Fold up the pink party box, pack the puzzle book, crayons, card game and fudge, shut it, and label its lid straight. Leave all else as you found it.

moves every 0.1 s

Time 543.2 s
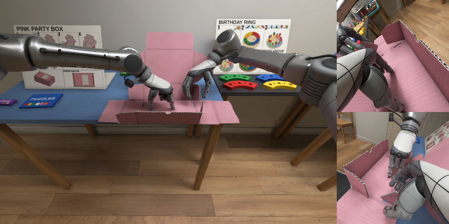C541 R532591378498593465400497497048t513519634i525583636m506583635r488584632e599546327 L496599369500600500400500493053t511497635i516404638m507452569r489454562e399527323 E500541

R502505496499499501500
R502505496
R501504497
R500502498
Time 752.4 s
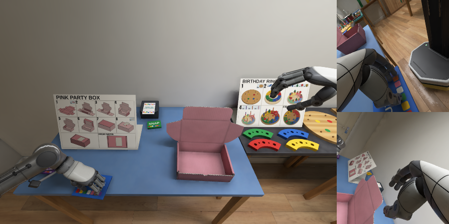C541 R589568339462588527428453550048t513519634i525583635m507583635r489584631e651526233 L419665311498600491401500511039t514479634i524421636m507427635r488422632e355600247 E500541

Lt501496500i500505500m500505500r500506500
Lt501496500i500505500m500505500r500506500
Lt501496501i500506500m500505500r500506500
Lt501496501i500506500m500505500r500506500
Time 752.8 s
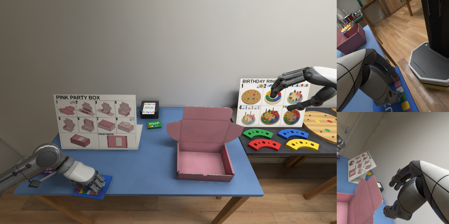C541 R589568339462588527428453550048t513519634i525583635m507583635r489584631e651526233 L419665311498600491401500511028t514475634i524428636m507433636r489429632e355600247 E500541

Lt501496500i500506500m500505500r500506500
Lt501494500i500506500m500505500r500506500
Lt501494500i500506500m500506500r500506500
Lt501495500i500506500m500506500r500506500
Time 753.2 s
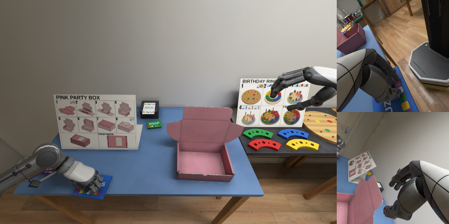C541 R589568339462588527428453550048t513519634i525583635m507583635r489584631e651526233 L419665311498600491401500511014t515468634i524435636m507440636r489437632e355600247 E500541

Lt501494500i500506500m500506500r500506500
Lt501494500i500506500r500506500
Lt501495500i500506500r500505500
L500499499t501495500i500506500
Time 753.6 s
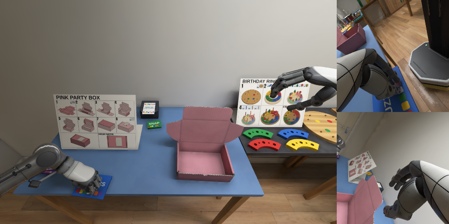C541 R589568339462588527428453550048t513519634i525583635m507583635r489584631e651526233 L419665311498600491401500511002t517461634i525442636m507445636r489444632e355600247 E500541

R500496499e500496502 L500496499t501495500e501497501
R500489499e500490502 L500489499t501495500e501491501
R499481499e500483501 L500482499t501495500e501484501
R499475498e500479501 L500477499t501492498i499505498m500502499e500479502
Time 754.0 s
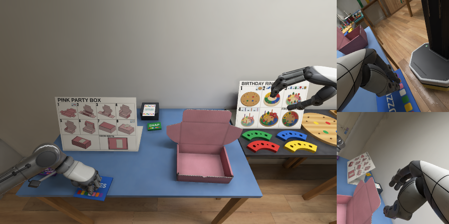C541 R589567339462588527428453550048t513519634i525583635m507583635r489584631e651527232 L419665311498600491401500512000t517457635i525445636m507445636r489445632e355601247 E500541

R500473498e500478501 L500473499t501489496i499507497m500503498e499476502
R500475499e500478501 L500475499t501489496e499477501
R500478499e500479502 L499478499t501485494i498509496m499504498e500480501
R500480499e500480502 L499481499t502482492i497511495m499505497e501481501
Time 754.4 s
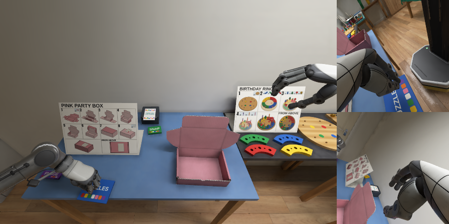C541 R589566339462588527428453550048t513519634i525583635m507583635r489584631e651527232 L419664311498600491401499511000t518454634i525445636m506447635r489445632e355600247 E500541

R499478499e500480501 L500479499t502482492e501480501
R499479498e500479502 L500479499t501483493m500504498e501480502
R500479498e500479501 L500479499t501484493e501480501
R500481499e500479502 L500481499t501484493e501481501
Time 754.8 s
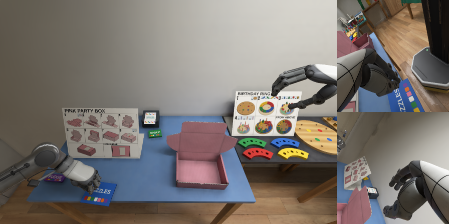C541 R589566339462588528428453550048t513519634i525583635m507583635r489584631e651527232 L419664311498600491401500511000t518452633i525445636m506447634r489445632e355600247 E500541

R500486499e500480503 L499486499t501484493e502484501
R499493499 L499494499t501484493
L500498499t501484493
Lt501484493
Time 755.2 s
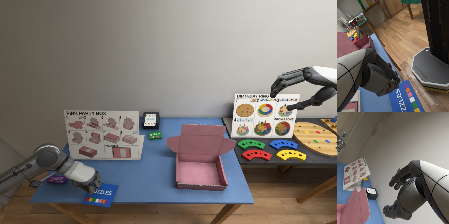C541 R589568339462588527428453550048t513519634i525583635m507583635r489584631e651526233 L419666311499600491401500511000t518452633i525445636m506447634r489445632e355600247 E500541

Lt501484493
Lt501484493
R500499498 Lt501484493
Lt500490496i498504498m500501499
Lt497510503i501484504m501490503r500491502
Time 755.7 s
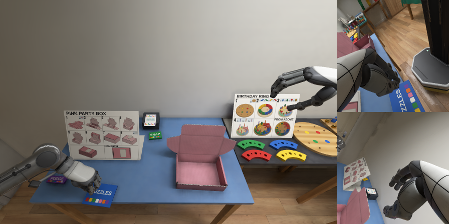C541 R589568339462588527428453550048t513519634i525583635m507583635r489584631e651526232 L419665311498600491401500511000t518452633i525443636m506447634r489445632e355600247 E500541

Lt493533504i501465503m501468505r500477504
Lt492550502i501452500m501448502r500455502
Lt493543498i499464497m499459500r500455498
Lt496528496i498478496m499478498r500471497
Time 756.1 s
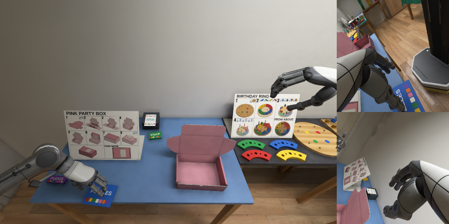C541 R589568339462588527428453550048t513519634i525583635m507583635r489584631e651526232 L419665311498600491401500511091t510502635i526394637m507396638r488396634e355600247 E500541

Lt498512497i499491497m499488497r500488497
Lr500494498
Li500497499
L499501500500496500500
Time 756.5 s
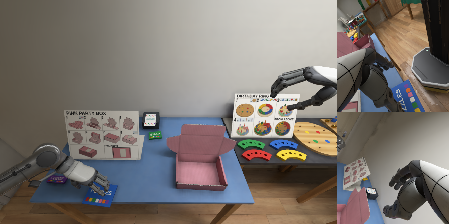C541 R589568339462588527428453550048t513519634i525583635m507583635r489584631e651526232 L419665311499600491401500511104t509510633i525391636m506387635r488387631e355600247 E500541

L499503501500491500500
L499505500500488500500
L500505500501488500500
L500505501501488500500
